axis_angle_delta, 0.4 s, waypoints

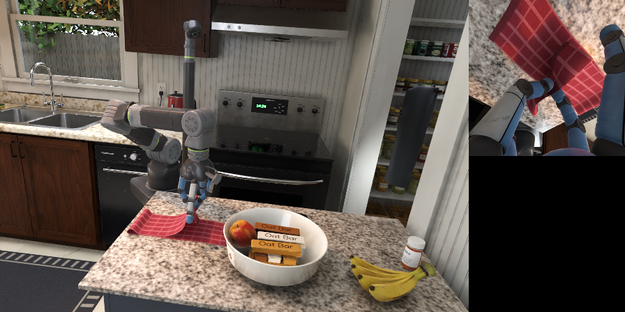R 506 -129 1002, 0 0 -100, -70 -72 0, 0, tips 0 2 144, 90 0 145, 0 17 144, -90 0 145. Camera 1206 -574 1444, -73 60 -32, 62 78 7

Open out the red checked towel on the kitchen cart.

position: 0.0 0.0 0.0; rotation: -0.25 0.97 -0.03 0.1; thumb: 0.0 1.6 -1.2; index: 0.0 0.0 0.0; middle: 0.1 -2.6 -1.6; ring: 0.0 0.0 0.0
